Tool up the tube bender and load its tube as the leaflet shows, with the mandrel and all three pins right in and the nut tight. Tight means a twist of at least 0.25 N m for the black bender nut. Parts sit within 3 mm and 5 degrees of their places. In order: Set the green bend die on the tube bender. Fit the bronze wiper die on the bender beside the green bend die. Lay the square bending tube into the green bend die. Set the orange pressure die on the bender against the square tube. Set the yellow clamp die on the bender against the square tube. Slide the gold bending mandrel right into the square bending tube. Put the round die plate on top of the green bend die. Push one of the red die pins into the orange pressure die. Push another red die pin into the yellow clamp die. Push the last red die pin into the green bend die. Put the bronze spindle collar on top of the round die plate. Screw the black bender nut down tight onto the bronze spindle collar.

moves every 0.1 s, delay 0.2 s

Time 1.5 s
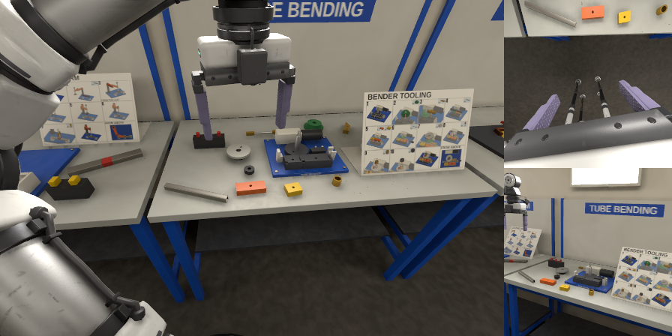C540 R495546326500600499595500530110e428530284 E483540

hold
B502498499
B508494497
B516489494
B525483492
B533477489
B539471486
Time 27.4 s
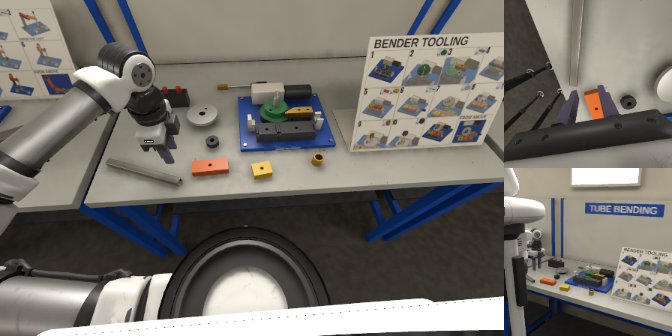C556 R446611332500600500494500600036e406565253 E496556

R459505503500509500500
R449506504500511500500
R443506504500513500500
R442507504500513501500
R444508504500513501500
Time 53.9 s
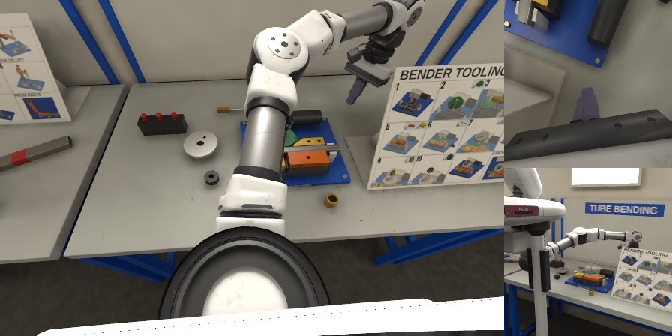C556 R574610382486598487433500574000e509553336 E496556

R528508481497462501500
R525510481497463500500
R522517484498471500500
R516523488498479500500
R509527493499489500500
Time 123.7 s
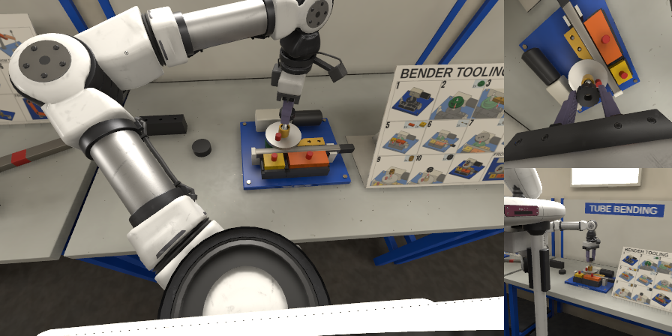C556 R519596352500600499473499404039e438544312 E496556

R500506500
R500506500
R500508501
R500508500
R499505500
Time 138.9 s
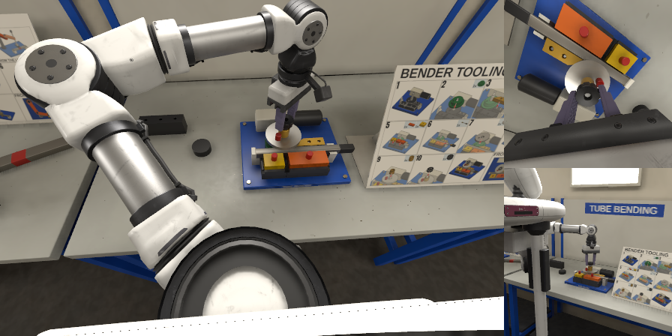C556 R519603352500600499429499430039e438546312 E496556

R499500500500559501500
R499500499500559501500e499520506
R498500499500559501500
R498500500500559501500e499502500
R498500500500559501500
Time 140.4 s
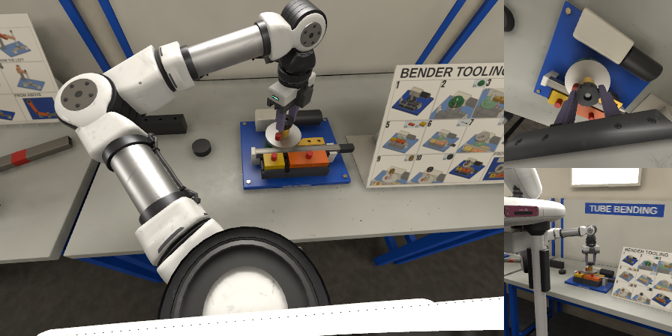C556 R519603351501600500576499565039e437559316 E496556

R497500503501559501500e500497499
R498500503501558501500
R498500503501557501500
R498500503500555501500
R499500503500546501500
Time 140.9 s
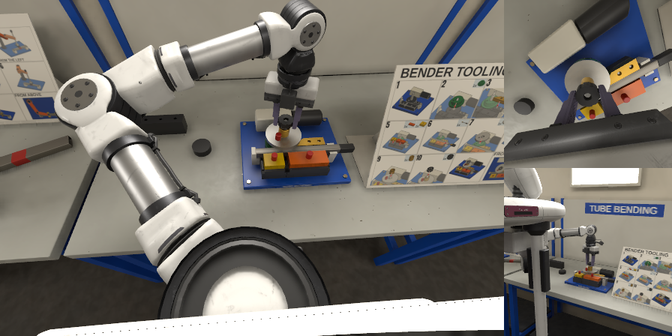C556 R519603351501600499593499464039e437559316 E496556

R499500503501534500500
R499500502501519500500
hold
hold
hold
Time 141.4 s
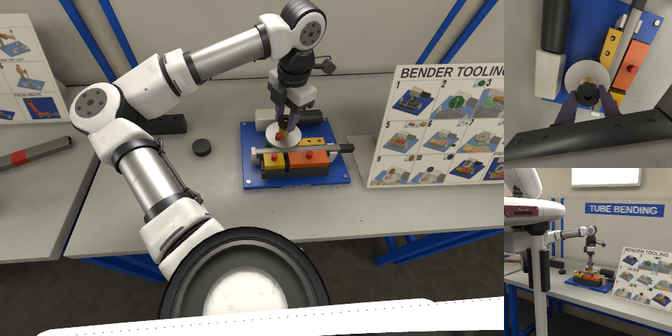C556 R519603351500600498554499416039e438565318 E496556

R500500502501499500511
hold
hold
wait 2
R500500500500500500500
R500500500500493500500
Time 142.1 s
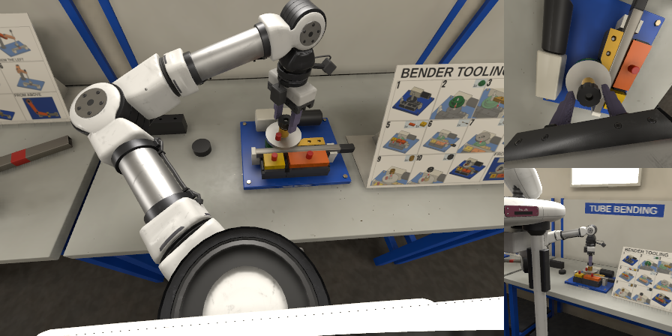C556 R519603352500600499554499416050e438565318 E496556

R500500500500479500500
R500500500500464500500
R500500500500451500500
R500500500500444499500
R500500500501442499500e498481493
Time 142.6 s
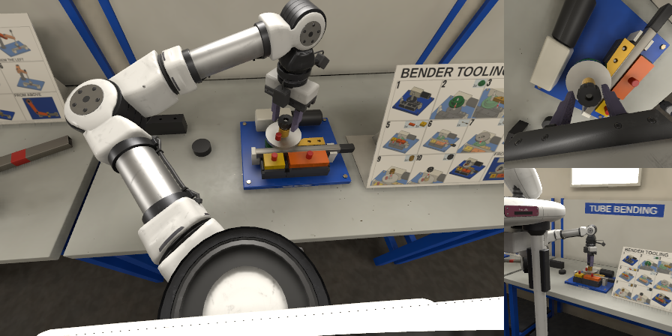C556 R519603352500600499581499442050e437563317 E496556

R500500500500442500500
R500499500500441500500
R500500501501441499500
R500500500501441499500
R500500500500441499500
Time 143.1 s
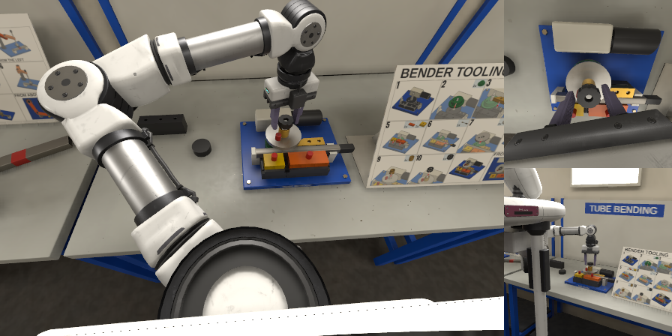C556 R519603352501600500590499543050e437553314 E496556

R500499500500441499500e502489497
R500500501500442500500e501495499
R500500500500442500500e501497500
R500500500500441500500e500500500
R499499500501441499500e502496499
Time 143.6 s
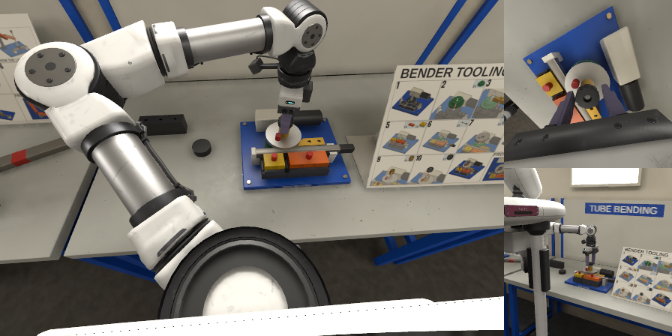C556 R519603352500600501505499600050e438546312 E496556

R499500500501441499500e501502501
R500500500500441500500
R500501500500441499500e501503502
R500500500500441500500e500501501
R500500499500442499500e499506502
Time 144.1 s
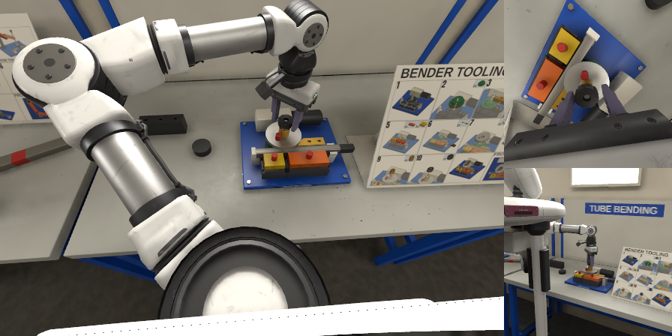C556 R518603352499600500414499551050e438545312 E496556

R500499500500442500500e500500500
R500500500500442500500e500499500
R500500500500442500500e500500500
R501500500500448499500
R500500500500459499500e500495497
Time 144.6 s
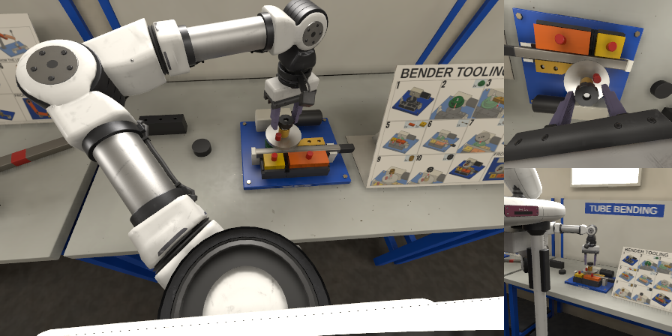C556 R518603352499600499414499449050e438546312 E496556

R500500500500474500476e499501500
R500501500500489500500
hold
hold
hold
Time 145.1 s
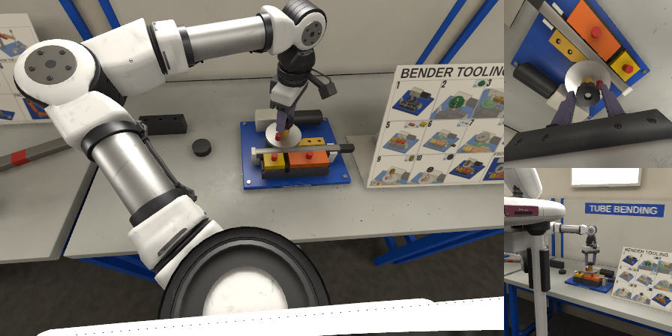C556 R519603352500600499451499413040e438546312 E496556

hold
R500499500500507500500
R500500500500521500500
R500500500500536501500
R500500500500548501500
R500500500500556501500e499519507
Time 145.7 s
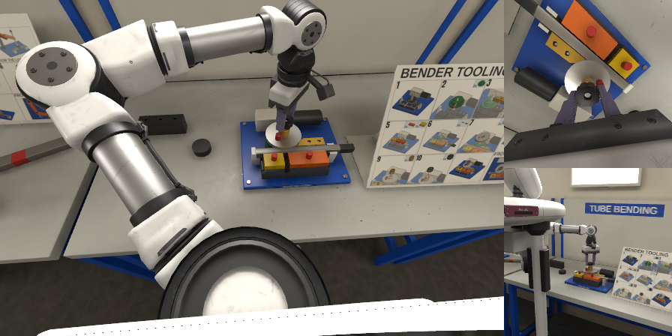C556 R518603352500600499439499421039e438547312 E496556

R499500499500558501500
R499500499500559501500
R498500499500559501500
R498500499500559501500e499502500
R498500499500559501500
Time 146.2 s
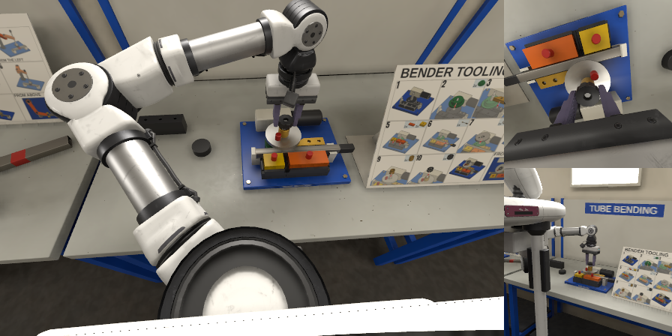C556 R519603352500600500400500507039e437556315 E496556

R497500499501559501500
R497500500501559501500e499498498
R496500500501559501500
R496500501501558501500e499502499
R496500501501558502500e500494498
